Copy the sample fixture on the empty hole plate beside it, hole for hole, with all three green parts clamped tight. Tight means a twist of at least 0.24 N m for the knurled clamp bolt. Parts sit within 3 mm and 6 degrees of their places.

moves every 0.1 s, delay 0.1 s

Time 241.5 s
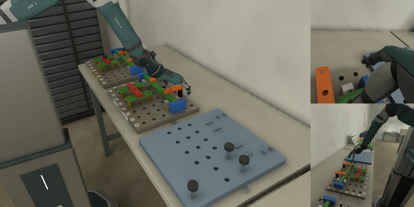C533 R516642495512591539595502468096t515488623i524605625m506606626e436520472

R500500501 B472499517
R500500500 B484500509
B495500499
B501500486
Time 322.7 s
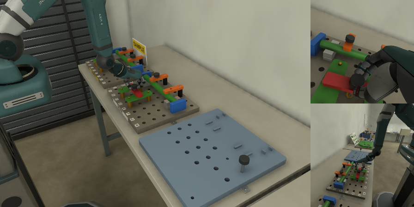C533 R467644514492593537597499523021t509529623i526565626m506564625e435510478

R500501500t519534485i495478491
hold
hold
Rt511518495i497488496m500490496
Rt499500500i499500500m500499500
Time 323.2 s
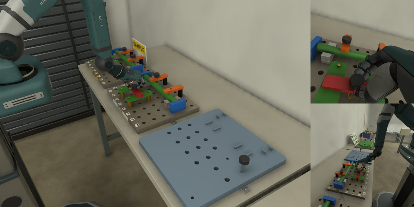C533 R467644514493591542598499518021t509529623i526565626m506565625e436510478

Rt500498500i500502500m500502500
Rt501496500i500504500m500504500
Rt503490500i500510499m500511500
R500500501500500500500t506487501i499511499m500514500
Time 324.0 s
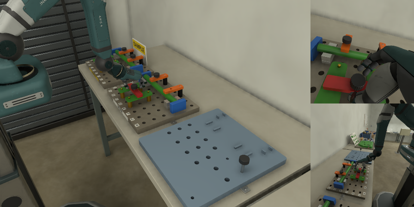C533 R467644514493591542598500518048t514515624i524578625m506578625e436511479

R500499502491490497500
R501499502489487496500
R501499502489486496500
R500499503489486496500
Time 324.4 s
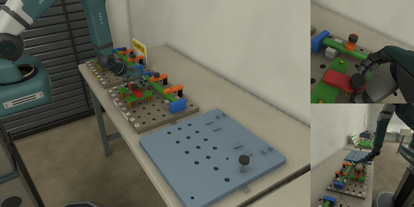C533 R467644515492596528595498533047t515516624i524577625m507578625e434509478

R500499503489486496500
R500499502489485496500
R500499502490485495500
R499499502491485494500
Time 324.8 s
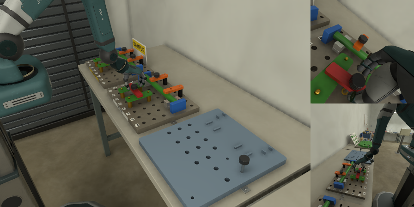C533 R467644515494599511585499552047t515516624i524577625m507578625e433507478

R498500502492485493500
R498500502492485493500
R499500502492485493500
R499500502492485493500
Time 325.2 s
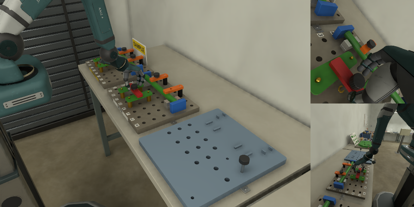C533 R467644515503600499572499570047t515516624i524577625m507578625e431506479

R498500501493485492500
R498500501493485491500
R498500501494485491500
R497501501495486490500
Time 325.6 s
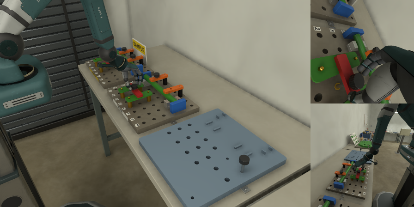C533 R467644515518598490552499585047t515516624i524577625m507578625e430506480

R497501500495486490500
R497501500495486490500
R498500501495487490500
R498500500495488490500
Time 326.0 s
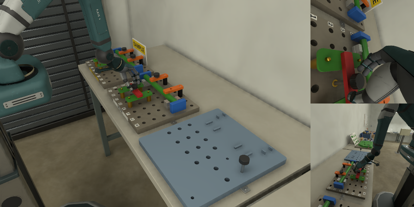C533 R466644515533594488536499593047t515516624i524577625m507578625e430507481

R498500500496491493500
hold
R500500500500499499500
hold
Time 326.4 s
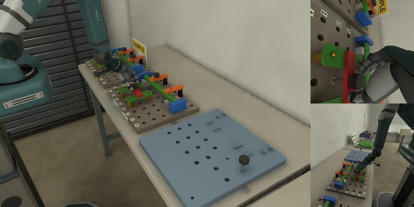C533 R466644515542590489526500597047t515516624i524577625m507578625e430508482

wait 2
Rt501505500i500495500m500495500
hold
Ri500495500m500495500
Rt500504500i500496500m500495500
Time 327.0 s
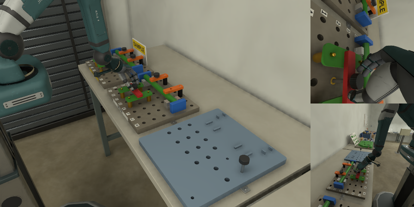C533 R466644515542590489526500597040t515519624i524574625m507574625e430508482

Ri500496500m500495500
Rt500503500i500496500m500495500
Rt500504500i500496500m500495500
Rt500504500i500496500m500495500
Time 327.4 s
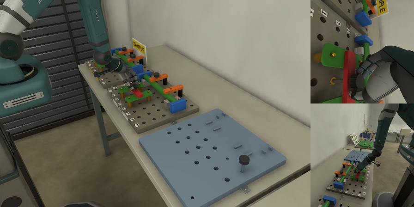C533 R466644515542590489526500597031t515523624i524569625m507568625e430508482

Rt500501500i500501500m499500500
Rt501513497i499494498m499494497
Rt502527491i498487496m499487494
Rt504536485i497481494m499482492
R501500500501502502500
R501499500502507506500t504535485i498481493m500482492
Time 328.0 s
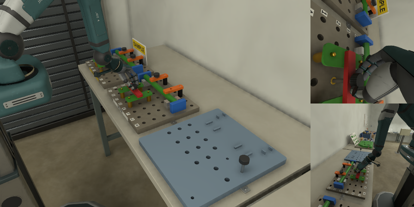C533 R466644515542590489526500596024t515527624i523566625m505565625e430508482

R503499500504511509500
R503499500505514511500i498481494
R503499500505515511500
R503499499505515511500
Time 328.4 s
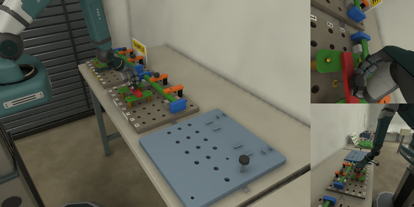C533 R466644516527595488542499591023t513527624i525564625m507565624e430507481

R503499499506515510500t508536484i496484494m499483493
R503499498506515509500
R503499498506516509500
R503500497507516509500t513537484
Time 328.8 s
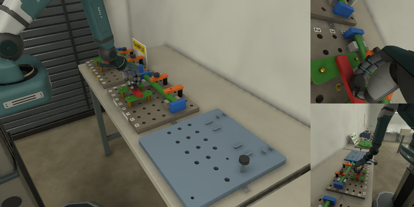C533 R466644516512599492560499580022t509527623i525563625m508565624e430506480

R503500497507516508500
R503500496508516508500
R503500496508517508500t518536484i496485494m497482492
R502500496509516507500
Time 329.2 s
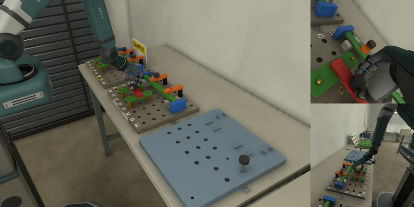C533 R467644516499600502576499565021t506528623i525563625m508565624e431506479

R501500496509516506500
R502500496510516506500t520535485i497482494
R501500497510516506500
R501501497511516505500t522534485i496481493m501483493
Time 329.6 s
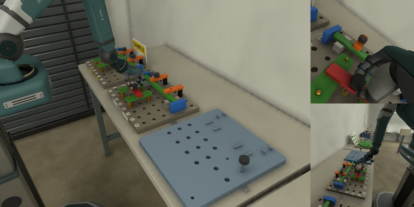C533 R467644515493598516589499546019t506530622i525565625m504564624e433507478

R501501497511515504500
R500501497512515504500t524533485i495480492
R500502497512514504500
R500502498510512503500t525533485i497479491m499481491
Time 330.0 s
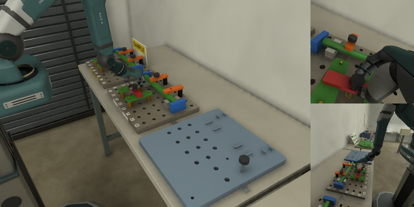C533 R467644514492594534596499527019t505531622i523566626m506565625e434509478

R500502499507508503500
R500501500504505502500
hold
R500501501i496477491
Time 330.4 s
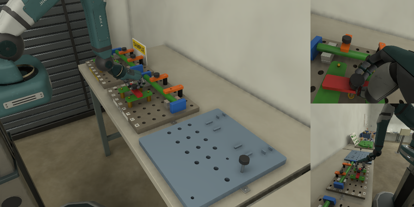C533 R467644514493591542598500517018t505532622i525566626m506565625e435510478

hold
Rt513516495i497488496m500490496
Rt499500500i499500500m500501500
R500500502t500498500i500502500m500503500
Rt501496500i500504500m500504500
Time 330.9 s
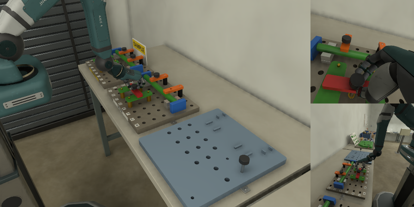C533 R466644514493590542599500517020t504532621i525568626m505566625e436510478

Rt505488501i500509499m500510500
Rt509484503i499510500m501513500
R501500500t510487503i499506500m501507500
Rt506495502
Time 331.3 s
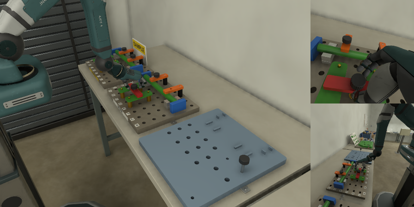C533 R466644515493590542599500517044t510518623i524577626m506578625e436511479

hold
Ri500499500m500499500
R500493499t501501500
R500481499
R502474497
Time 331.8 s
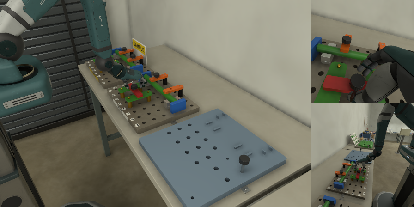C533 R467643514493590542599500517046t514516625i524577626m506577625e435510478

R505476492499501499500
R511483485498503499500
R518491477498504499500
R524496470497506499500
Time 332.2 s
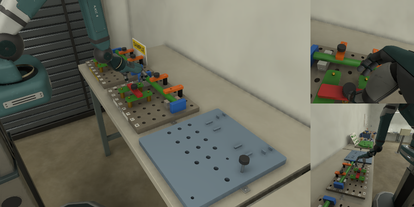C533 R469634511494591541599499515046t515516624i524577626m506577625e431501472

R529499462496507499500
R533501457495508499500
R534501455495508499500
R534501455495508499500
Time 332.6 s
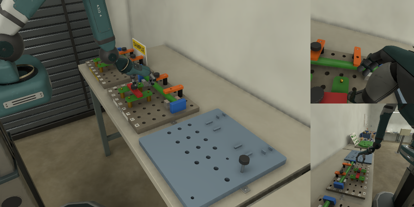C533 R482633494500593536600498504046t515516624i524577626m506577625e437500461

R534501455495507499500
R534501454495507500500
R535500453495507500500
R535500453495506499500
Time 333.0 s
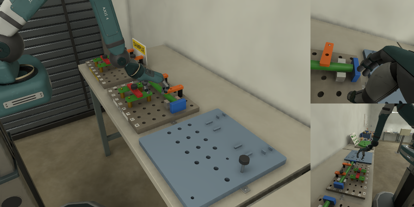C533 R495634479504595530600498494046t515516624i524577626m506577625e441501453

R534501454495506500500
R534501454495506500500
R534501454495505500500
R535500454495504500500
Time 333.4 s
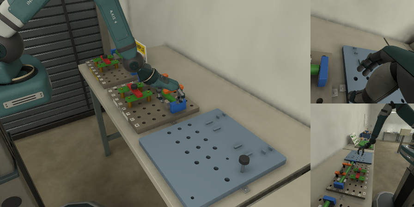C533 R509634460506597523599497486046t515516624i524577626m506577625e445503444

R534500454495504501500
R534501454495504501500
R534501454495503501500
R534501454495503501500
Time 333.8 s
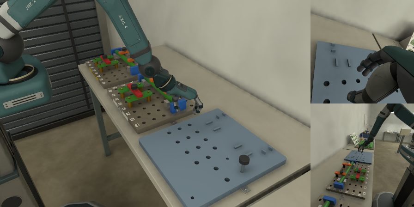C533 R524635442506599516598497480046t515516624i524577626m506577625e449507435

R533500454496503501500
R534500454496502501500
R534501454495501501500
R533501455496501501500
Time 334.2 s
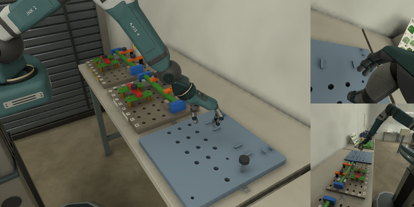C533 R539635423504599510597498477046t515516624i524577626m506577625e454514427

R533501455496501501500
R532500457496501501500
R531501459496500501500
R526503464497500501500
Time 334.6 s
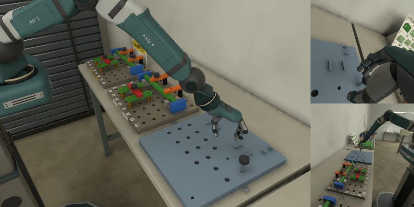C533 R553636405501600504597500476046t515516624i524577626m506577625e458525419

R520508473498500500500
R513515482498500500500
R508524490
R504527495
